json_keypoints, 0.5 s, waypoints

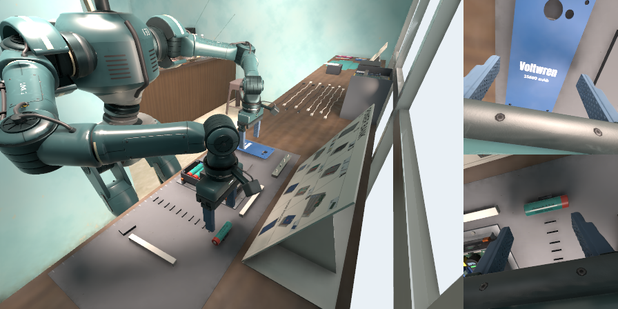R 549 -166 63, -1 0 -100, 0 -100 0, 76. L 424 216 43, 0 0 -100, -4 -100 0, 100. Base. Camera 754 -465 462, -43 72 -54, 85 52 2
{"right": {"points": [550.2, -166.9, 182.8, 549.1, -118.6, 63.0, 548.9, -214.3, 62.6]}, "left": {"points": [423.8, 215.5, 163.3, 421.7, 156.0, 43.1, 426.1, 275.6, 43.4]}, "base": [0.0, 0.0, 0.000]}

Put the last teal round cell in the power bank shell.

{"right": {"points": [557.9, -176.3, 163.4, 557.1, -128.3, 43.5, 557.3, -224.0, 43.4]}, "left": {"points": [424.0, 214.4, 162.8, 421.6, 155.6, 42.3, 426.3, 275.1, 43.3]}, "base": [-0.5, -0.1, 0.000]}
